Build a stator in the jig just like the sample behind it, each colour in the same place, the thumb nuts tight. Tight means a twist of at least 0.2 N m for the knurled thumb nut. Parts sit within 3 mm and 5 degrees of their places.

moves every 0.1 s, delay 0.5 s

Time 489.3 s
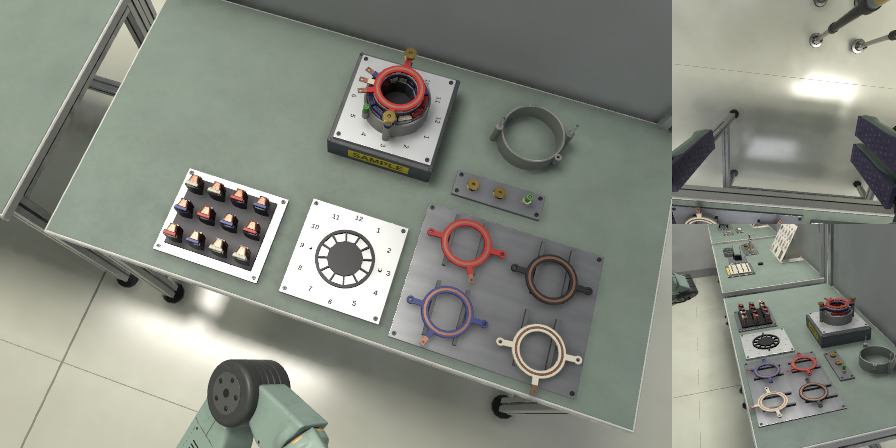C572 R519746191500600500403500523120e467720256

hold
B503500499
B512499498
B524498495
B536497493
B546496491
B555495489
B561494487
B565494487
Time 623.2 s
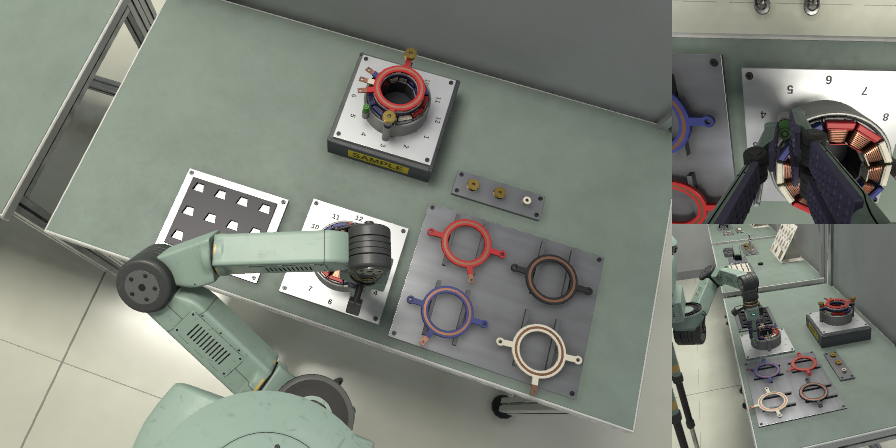C572 R513776309500600500405500532010e424732302

hold
R500497500
R500487500
R503474500500499500510
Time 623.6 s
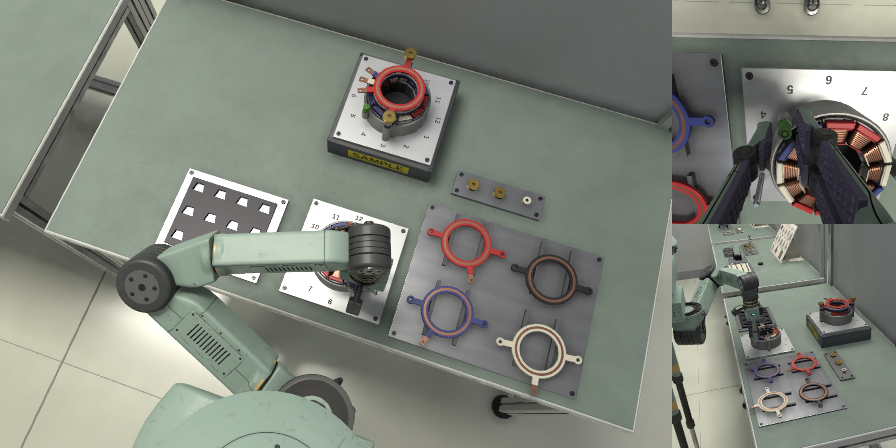C572 R513776309500600500405500532024e424732302

R509458501500498500500
R521456502500496501500e524466506
R543472504500492501500e541464518
R561494506500488500500e557484539
R568506507500486500500e565497545
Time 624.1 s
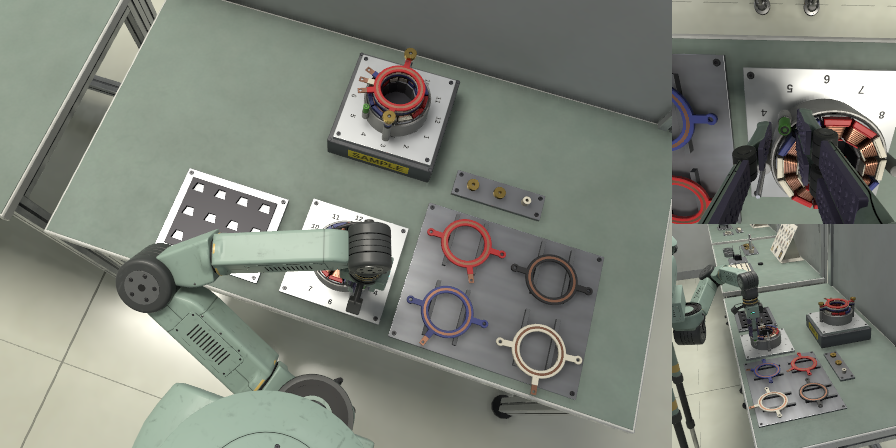C572 R513772309501600500405500531024e424731302

R570509507500486499500e569504542
R570509506500486499500e569505534
R570509506500486499500e571509529
R569509506501485499500e568504518
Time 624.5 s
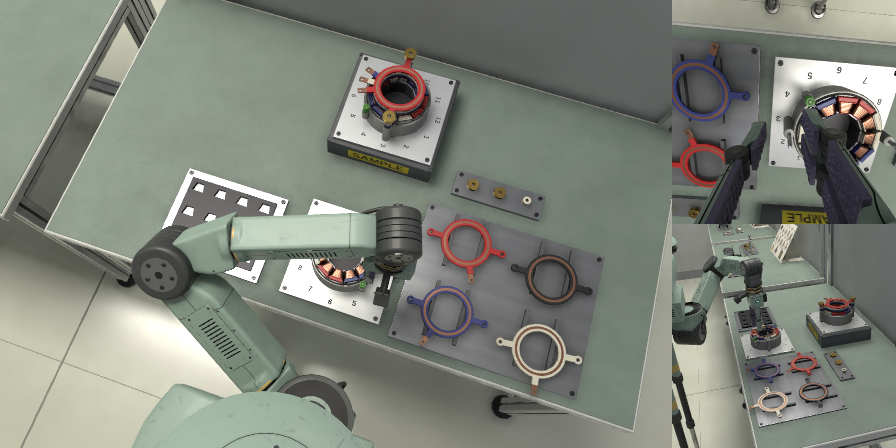C572 R526759310500600500403499523034e435719305

R570509506501485499500e570510514
R570508506501486499500e568510508
R569509506500486499500
R569510506501486499500
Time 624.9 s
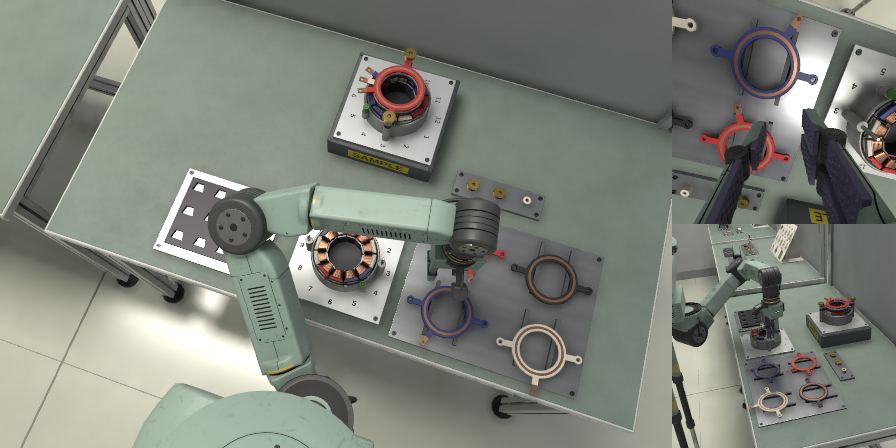C572 R554762312499600499400499504034e463719322

R568510506501486499500
R569510506501486498500
R563514506501488498500
R549523505501490499500
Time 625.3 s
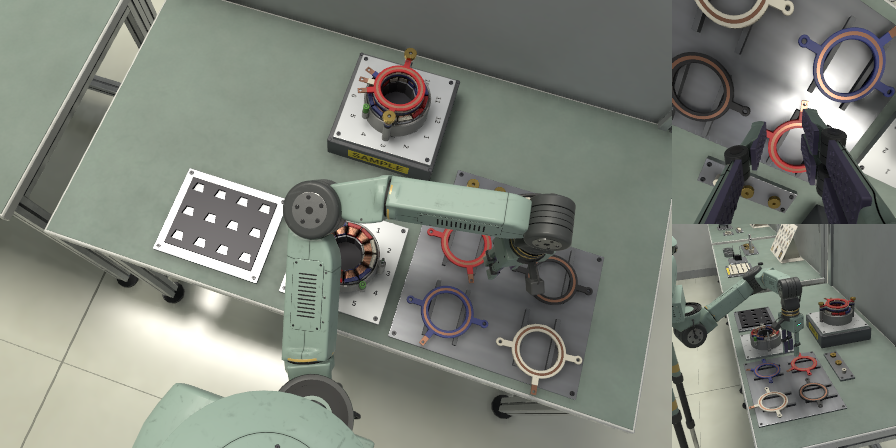C572 R583765315499600499401499483034e492722328

R532528503501493499500
R516527502
R505519502
R501509501501500499500
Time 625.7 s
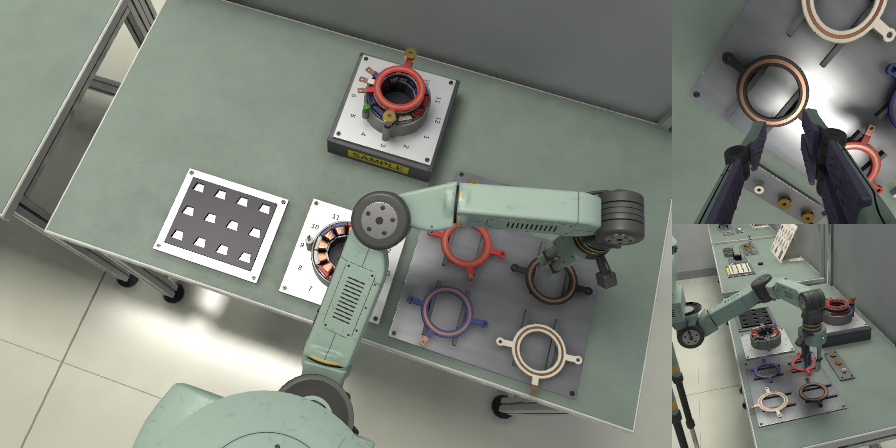C572 R611768317499600499407499464034e519724324

R500503500
hold
hold
R500507500
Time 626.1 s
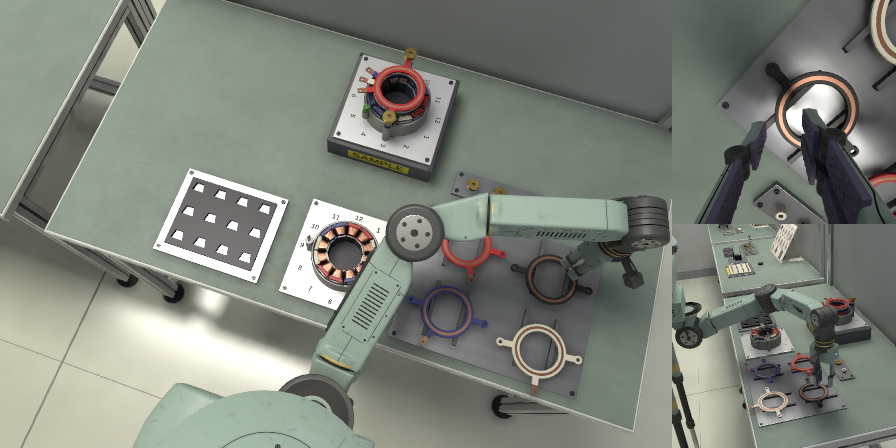C572 R622778318500600499410499457034e533729320

R500514500
R500519501
R500519501
R500517500
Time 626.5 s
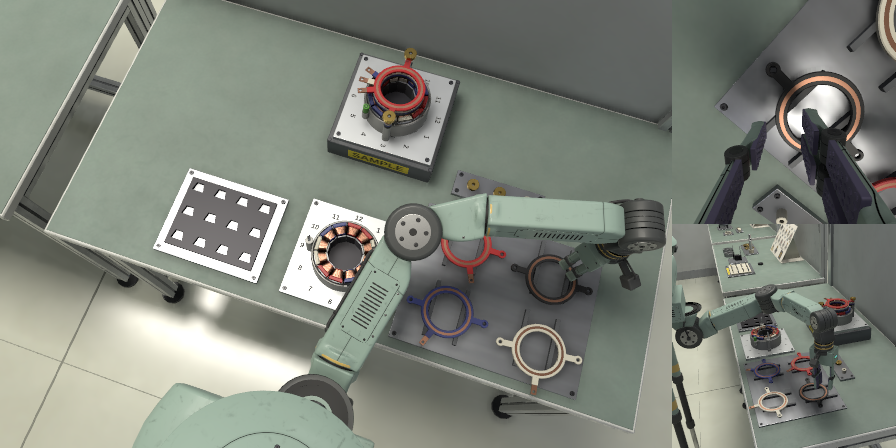C572 R622780318500600500410500457034e532730320

R500512500
R500507500
hold
hold
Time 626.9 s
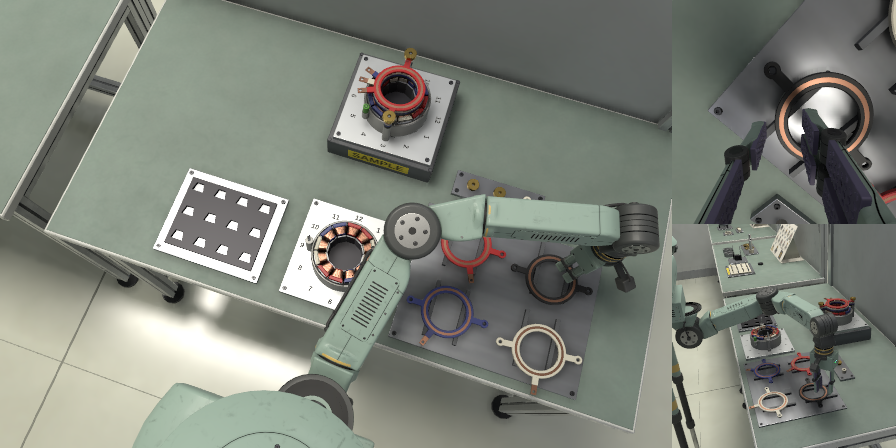C572 R622785318500600500410500457034e532732321

R500499500500500500476
hold
R500500500
hold
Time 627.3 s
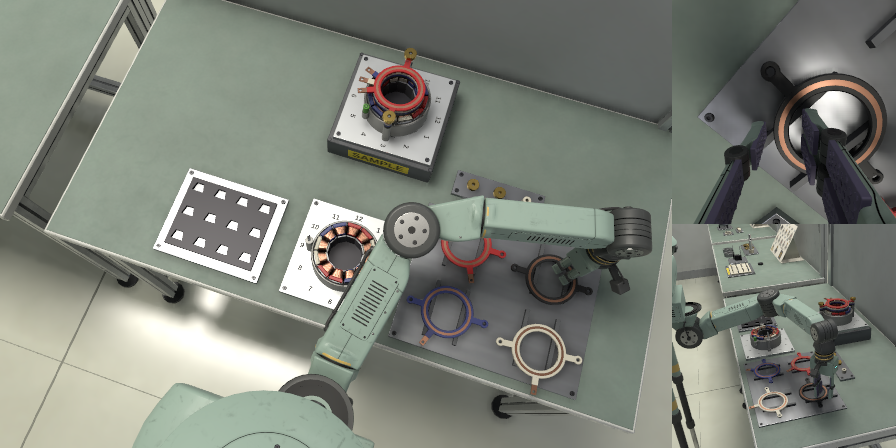C572 R622790318500600500410500457034e532735322

hold
hold
hold
hold
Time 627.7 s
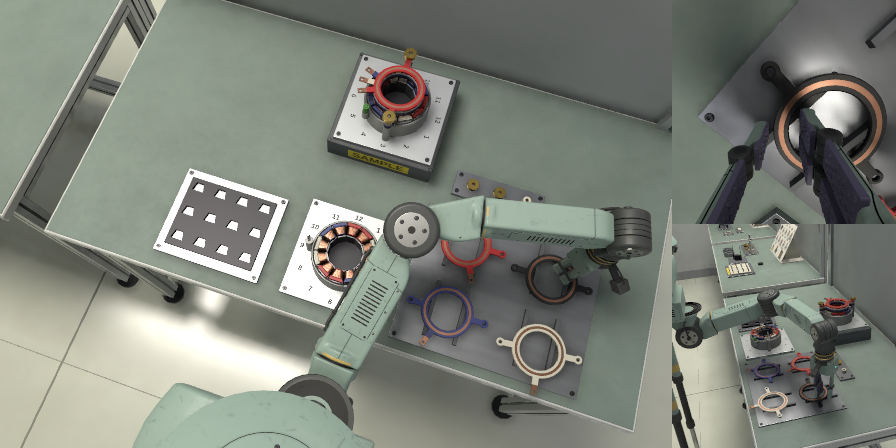C572 R622790318500600500410500457026e532735322

hold
hold
R500492500
R500481500
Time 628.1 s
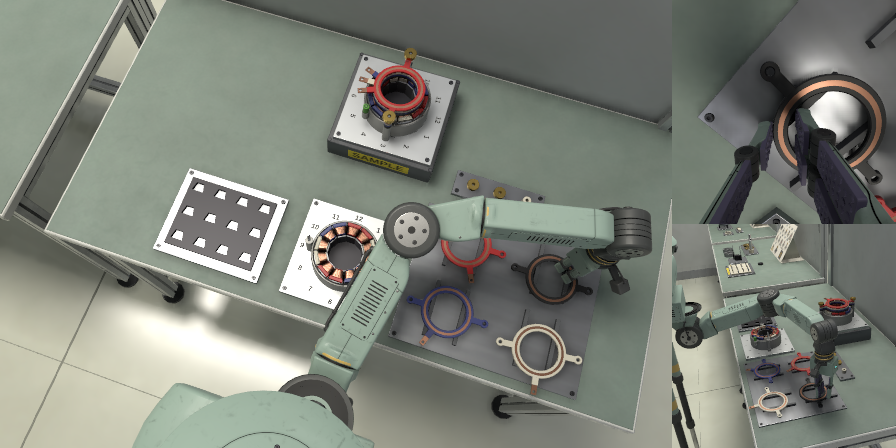C572 R622790318500600500410500457021e532735322

R500463500
R497450500
R487442501
R473446502
R454464505
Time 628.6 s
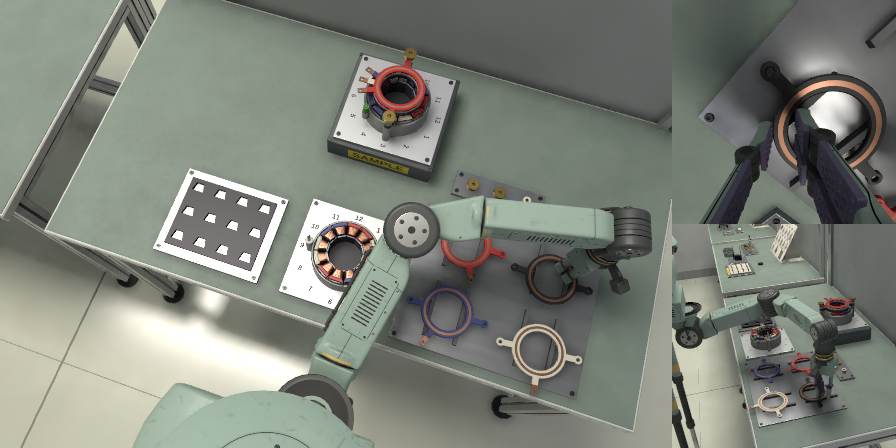C572 R622789318500600500410500457021e532734322

R438482507
R431496509
R428501509
R427502508
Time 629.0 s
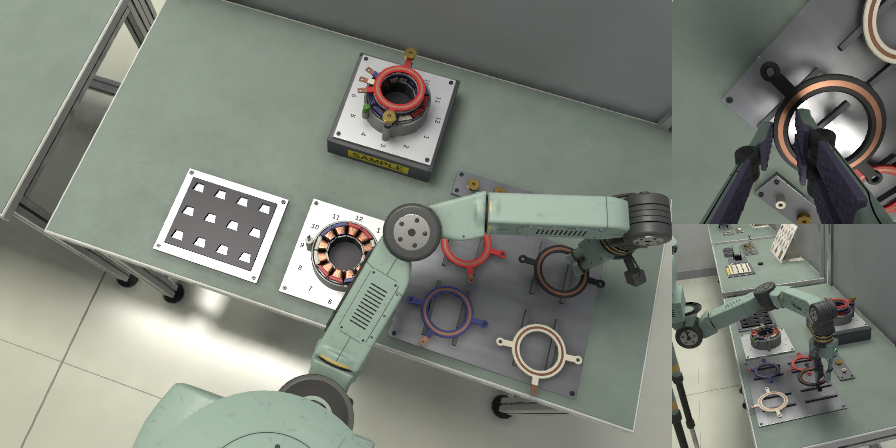C572 R620770319501600500410500457021e531726319

R428502508
R430502508
R428503508
R429502507
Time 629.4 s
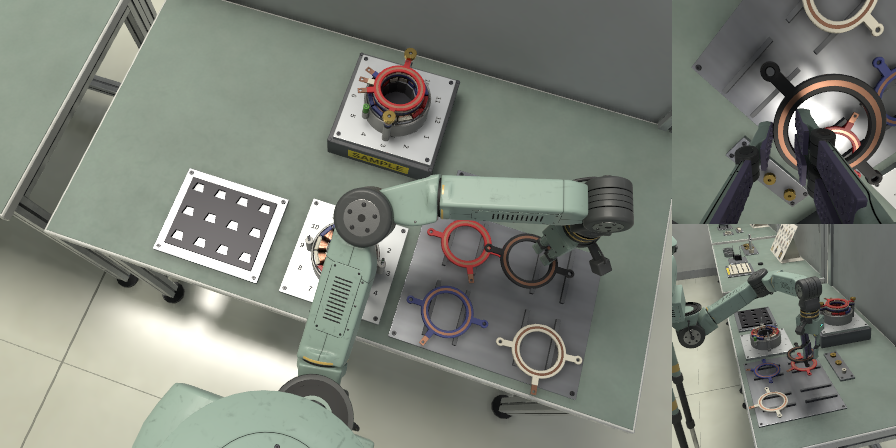C572 R598760321501600501410502457021e509719325

R429502508e435511483
R427502509
R428503508
R438503506e448509471
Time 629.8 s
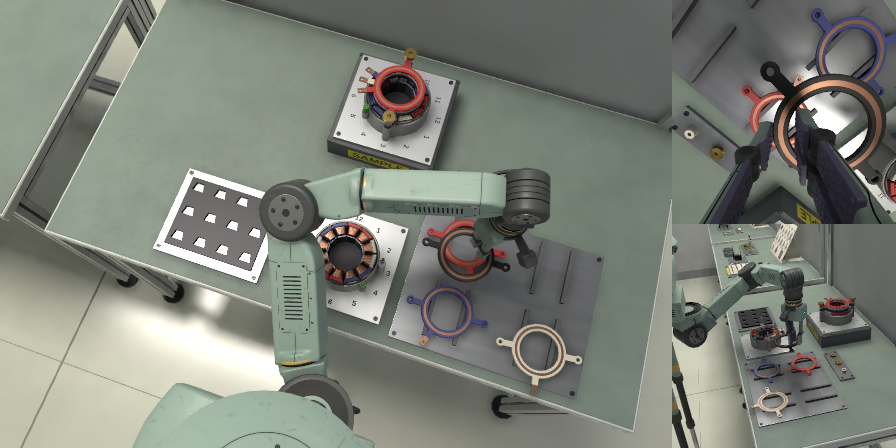C572 R568761325501600501410502457021e479721327

R448504506e457500468
R464506504e471500476
R480509502
R491508501
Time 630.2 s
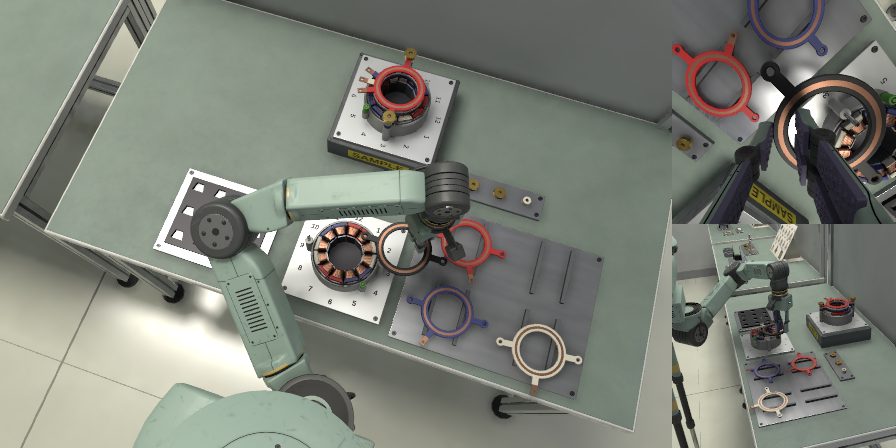C572 R538761328501600501410501457021e451726321

hold
hold
hold
R500503500
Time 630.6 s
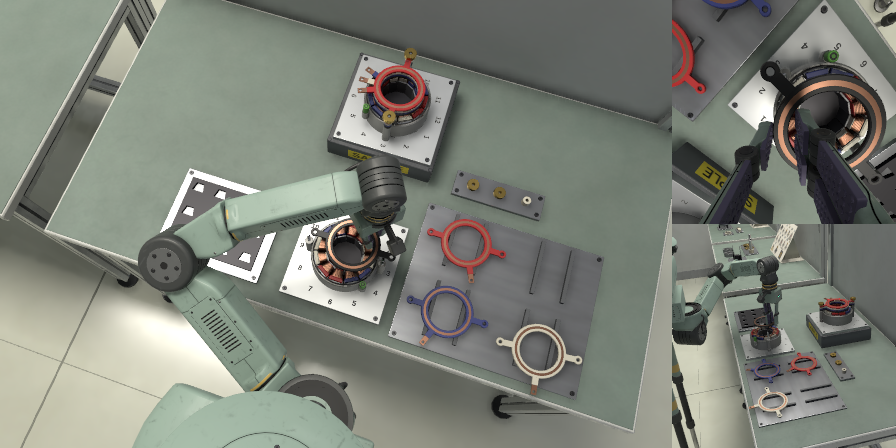C572 R516763330501600500410501457021e432729309

R500506500
R500508500
R500508500
R500507501
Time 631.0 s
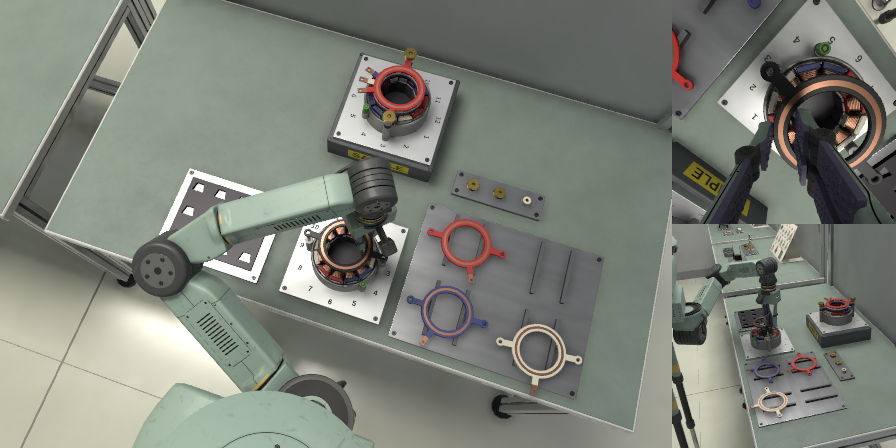C572 R514765331500600500410500457021e431730308

R500508501
R501511500
R500514500
R500515500
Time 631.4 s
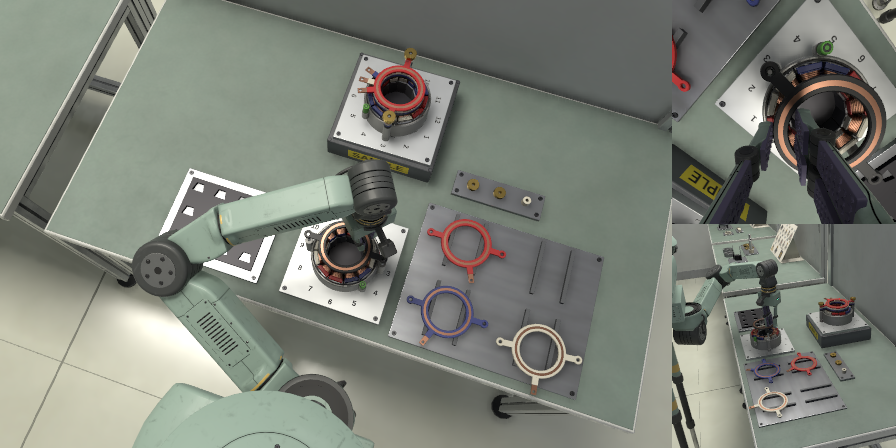C572 R514767331500600500410500457021e430731308

R500513500
R500508499
hold
R500500500
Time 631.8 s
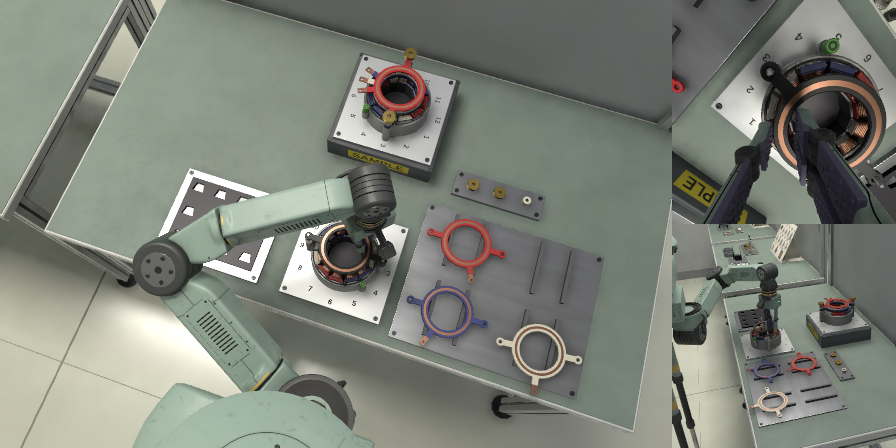C572 R514772331500600500410500457021e430733309

hold
R500500500500500500513
R500500500
hold
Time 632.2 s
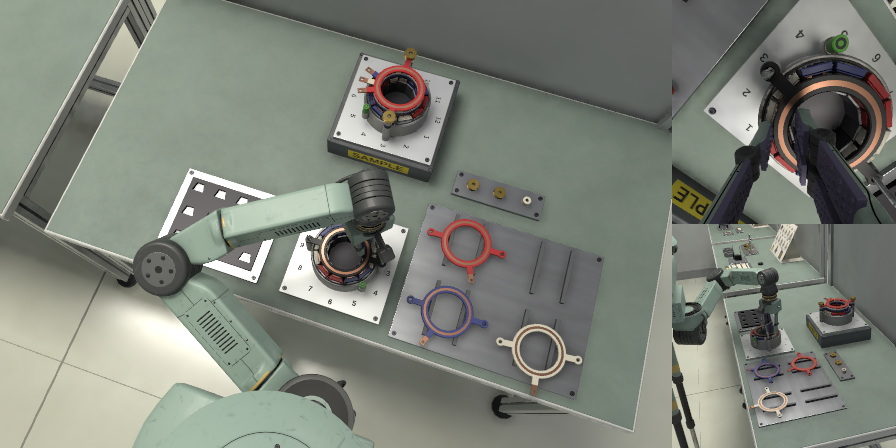C572 R514776331500600500410500457021e429736309

hold
hold
hold
R500499500
R500491500
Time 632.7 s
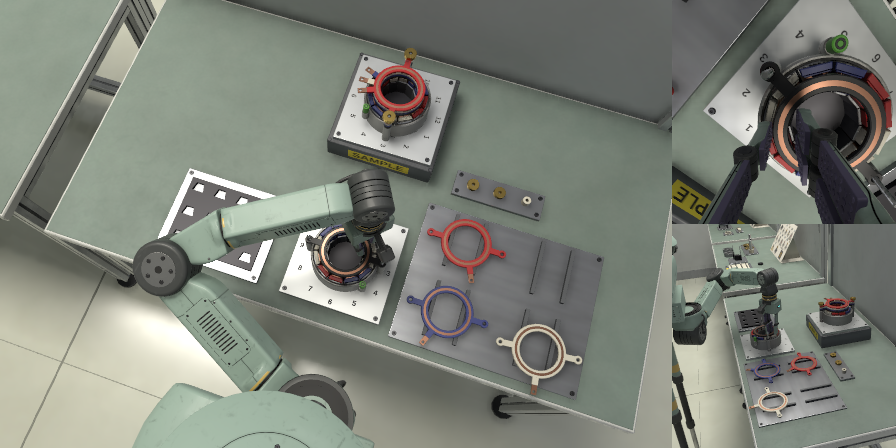C572 R514776331500600500410500457026e429736309

R501480500
R505464497
R513456493
R530471483
R546493475
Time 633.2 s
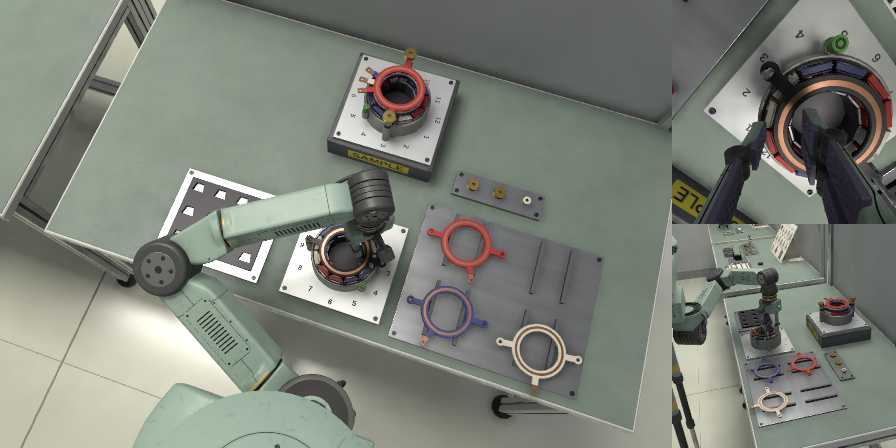C572 R514776331500600500410500457034e429736309

R556508470e542477518
R557512469e546482520
R556513468e552497527
R555514469e556504528
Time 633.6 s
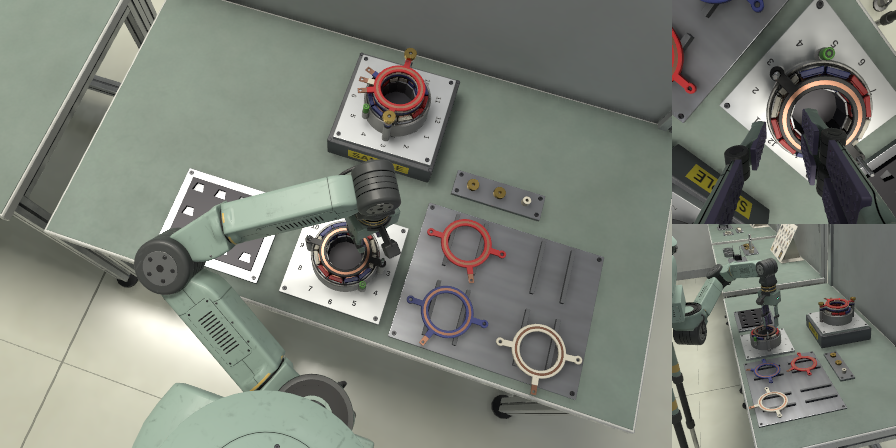C572 R516763329501600500410501457034e432729309

R555515470e560511527
R550516472e556508519
R539523478e543508513
R524528487
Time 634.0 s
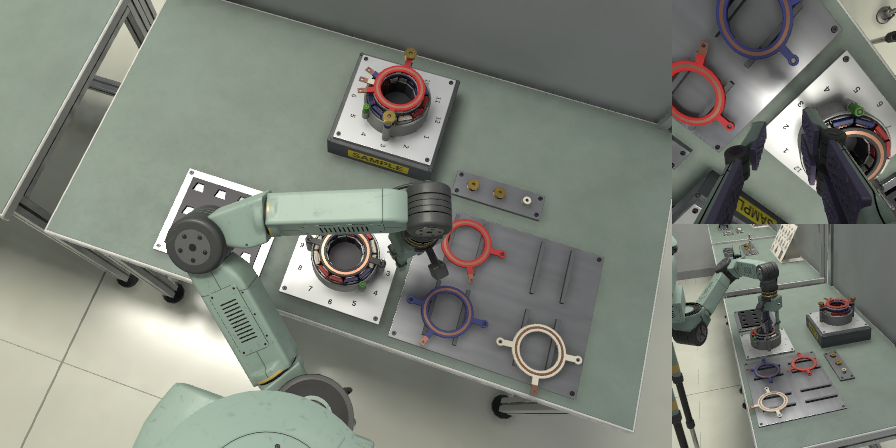C572 R537763318500600500410500457034e449720316

R513526493
R505520497
R501510499
hold
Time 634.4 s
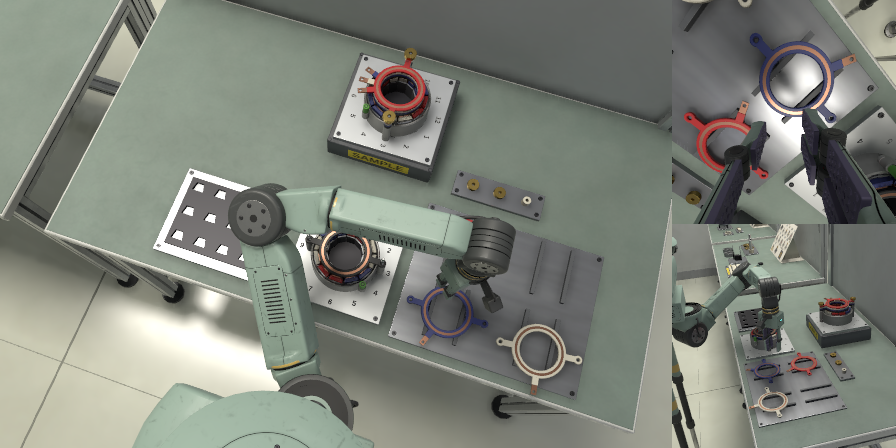C572 R560769306499600500410500457034e473722327

hold
hold
R499507501
R499514501
